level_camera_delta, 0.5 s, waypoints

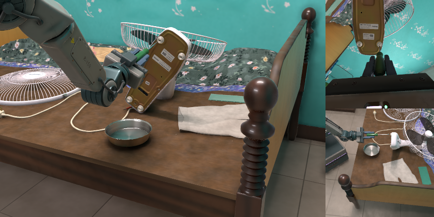R -69 250 993, 41 -15 90, -83 -47 30, 23. Camera 1007, -1 39 92, 100 2 0

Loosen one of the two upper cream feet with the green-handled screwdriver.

R500498499553482618477
